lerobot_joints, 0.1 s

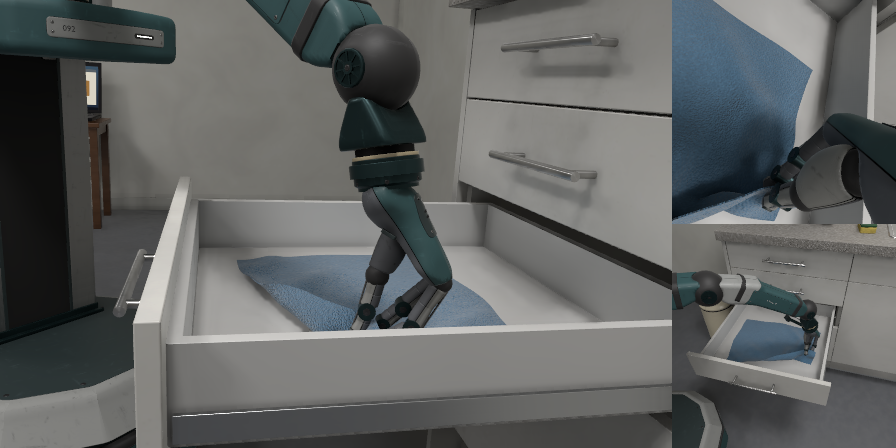R joints 9 88 36 44 -29, 726 -104 514, -37 -24 -90, 87 26 -43, 0, tips 14 39 126, 23 50 126, 4 50 127. Torso joints 456. Camera 972 -556 738, -53 82 -23, 83 55 5
{"j1.pos": 8.7, "j2.pos": 87.8, "j3.pos": 35.5, "j4.pos": 43.7, "j5.pos": -28.9, "grip.pos": 0, "thumb_x.pos": 14.4, "thumb_y.pos": 38.5, "thumb_z.pos": 126.4, "index_x.pos": 22.7, "index_y.pos": 50.2, "index_z.pos": 125.6, "middle_x.pos": 4.4, "middle_y.pos": 49.5, "middle_z.pos": 126.9, "t1.pos": 456.1}

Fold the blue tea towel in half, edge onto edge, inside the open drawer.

{"j1.pos": 8.7, "j2.pos": 87.5, "j3.pos": 36.2, "j4.pos": 43.4, "j5.pos": -29.4, "grip.pos": 0, "thumb_x.pos": 16.7, "thumb_y.pos": 58.8, "thumb_z.pos": 120.1, "index_x.pos": 20.4, "index_y.pos": 40.3, "index_z.pos": 122.4, "middle_x.pos": 4.5, "middle_y.pos": 42.7, "middle_z.pos": 123.8, "t1.pos": 456.1}
